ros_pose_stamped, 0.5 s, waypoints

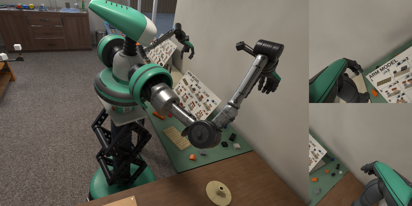R 331 -484 527, 0 0 -100, 100 0 0, 96, tips 15 -12 123, 21 106 124, 4 106 125, -13 107 122, -28 104 102. L 540 128 388, 0 0 -100, -98 18 0, 55, tips 15 -12 124, 24 -82 125, 6 -83 125, -10 -40 66, -21 -39 59. Base. Camera -372 -743 884, 49 63 -60, 83 -54 11
right_pose: {position: {x: 0.3309, y: -0.4844, z: 0.5266}, orientation: {x: -0.707, y: -0.708, z: -0.002, w: 0.001}}
right_gripper: {position: 0.0960}
right_thumb: {thumb_x: 0.0150, thumb_y: -0.0120, thumb_z: 0.1231}
right_index: {index_x: 0.0211, index_y: 0.1056, index_z: 0.1242}
right_middle: {middle_x: 0.0039, middle_y: 0.1062, middle_z: 0.1253}
right_ring: {ring_x: -0.0125, ring_y: 0.1067, ring_z: 0.1216}
right_little: {little_x: -0.0282, little_y: 0.1044, little_z: 0.1022}
left_pose: {position: {x: 0.5404, y: 0.1277, z: 0.3885}, orientation: {x: -0.641, y: 0.767, z: 0.000, w: 0.003}}
left_gripper: {position: 0.0552}
left_thumb: {thumb_x: 0.0151, thumb_y: -0.0121, thumb_z: 0.1244}
left_index: {index_x: 0.0238, index_y: -0.0822, index_z: 0.1254}
left_middle: {middle_x: 0.0058, middle_y: -0.0825, middle_z: 0.1254}
left_ring: {ring_x: -0.0100, ring_y: -0.0401, ring_z: 0.0660}
left_little: {little_x: -0.0212, little_y: -0.0392, little_z: 0.0591}
base: {forward: 0.0000, left: 0.0000, turn_left: 0.000}

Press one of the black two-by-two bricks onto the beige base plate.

right_pose: {position: {x: 0.3307, y: -0.4841, z: 0.5269}, orientation: {x: -0.707, y: -0.708, z: -0.001, w: 0.000}}
left_pose: {position: {x: 0.5041, y: 0.2529, z: 0.2664}, orientation: {x: -0.529, y: 0.849, z: -0.001, w: 0.000}}
left_gripper: {position: 0.0564}
left_thumb: {thumb_x: 0.0152, thumb_y: -0.0109, thumb_z: 0.1244}
left_ring: {ring_x: -0.0101, ring_y: -0.0403, ring_z: 0.0665}
left_little: {little_x: -0.0212, little_y: -0.0392, little_z: 0.0601}
